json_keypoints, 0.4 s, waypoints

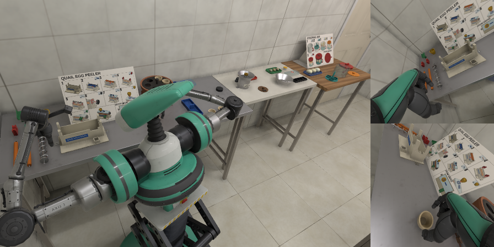R 451 -268 57, 0 0 -100, 83 56 0, 39, tips 15 9 125, 15 84 125, 6 43 74, -10 40 66, -21 39 59. L 401 315 236, 0 0 -100, -100 10 0, 30, tips 15 -16 124, 15 -77 126, 7 -44 74, -10 -40 66, -21 -39 59. Base. Camera -434 423 920, 53 -57 -63, -68 -73 9
{"right": {"points": [450.7, -267.6, 177.1, 425.9, -284.4, 57.1, 475.2, -251.3, 57.0], "thumb": [14.8, 9.4, 124.5], "index": [14.8, 84.1, 125.5], "middle": [6.3, 43.3, 74.1], "ring": [-10.2, 40.4, 65.5], "little": [-21.4, 38.9, 59.4]}, "left": {"points": [400.7, 315.7, 356.2, 375.8, 317.6, 236.3, 425.2, 312.8, 236.2], "thumb": [15.2, -16.0, 124.3], "index": [15.3, -77.3, 125.6], "middle": [6.5, -43.9, 74.0], "ring": [-10.2, -40.4, 65.9], "little": [-21.1, -39.1, 59.4]}, "base": [0.0, 0.0, 0.000]}

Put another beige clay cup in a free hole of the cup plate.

{"right": {"points": [453.1, -270.7, 149.7, 425.6, -289.7, 29.8, 480.2, -252.2, 29.6], "thumb": [14.8, 4.4, 124.5], "index": [14.8, 89.1, 125.5], "middle": [6.3, 43.5, 73.8], "ring": [-10.3, 40.6, 65.7], "little": [-21.1, 39.5, 58.6]}, "left": {"points": [400.6, 315.7, 356.3, 375.6, 317.6, 236.3, 425.3, 312.8, 236.3], "thumb": [15.2, -16.1, 124.3], "middle": [6.6, -43.9, 74.1], "ring": [-10.3, -39.9, 65.6], "little": [-21.6, -39.2, 59.2]}}
